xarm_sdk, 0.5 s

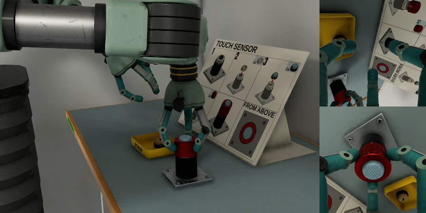R 527 -61 85, 0 0 -100, -49 87 0, 45, tips 0 -30 146, 27 15 145, -26 15 146. L 526 194 159, 61 -3 -79, 58 69 43, 53, tips 0 35 147, 30 -18 147, -30 -17 147. Base. Camera 191 -865 409, 31 91 -26, 94 -34 -4
right.set_servo_cartesian([526.8, -61.0, 84.5, 180.0, 0.1, -150.8])
right.set_gripper_position(268)
right.move_thumb(0.0, -30.0, 145.5)
right.move_index(27.1, 14.7, 145.5)
right.move_middle(-26.5, 15.0, 145.8)
left.set_servo_cartesian([525.8, 193.9, 159.2, 151.4, 26.1, 126.4])
left.set_gripper_position(320)
left.move_thumb(0.0, 34.6, 146.8)
left.move_index(30.2, -17.8, 146.7)
left.move_middle(-30.0, -17.3, 146.7)
base.move(0.0, 0.0, 0.0)

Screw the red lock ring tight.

right.set_servo_cartesian([526.3, -61.3, 85.1, 180.1, 0.0, -178.4])
right.set_gripper_position(181)
right.move_thumb(0.0, -8.2, 136.2)
right.move_index(-1.0, 0.7, 131.5)
right.move_middle(0.9, -0.3, 130.9)
left.set_servo_cartesian([525.5, 193.9, 159.3, 151.4, 26.1, 126.4])
left.set_gripper_position(317)
left.move_thumb(0.0, 34.1, 146.6)
left.move_index(29.6, -17.2, 147.0)
left.move_middle(-29.9, -17.4, 146.8)
